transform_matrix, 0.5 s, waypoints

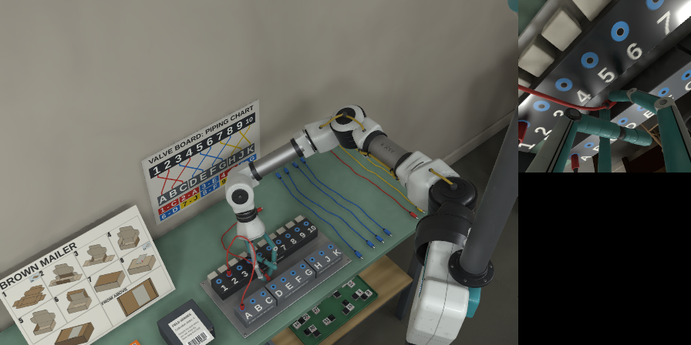R 478 -158 45, -33 27 -90, -89 22 39, 39, tips 0 53 154, 11 7 201, -10 6 201. Base. Camera 153 752 1565, 23 -63 -74, -95 -32 -2
matrix: -0.302 -0.895 -0.330 0.478 -0.938 0.216 0.273 -0.158 -0.173 0.392 -0.904 0.045; gripper: 0.039; thumb: 0.000 0.053 0.154; index: 0.011 0.007 0.201; middle: -0.010 0.006 0.201
base: 0.000 0.000 0.000

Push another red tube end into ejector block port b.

matrix: -0.335 -0.935 -0.113 0.434 -0.933 0.312 0.178 -0.135 -0.131 0.165 -0.978 0.116; gripper: 0.024; thumb: 0.000 0.053 0.155; index: -0.003 0.006 0.197; middle: 0.003 0.005 0.197
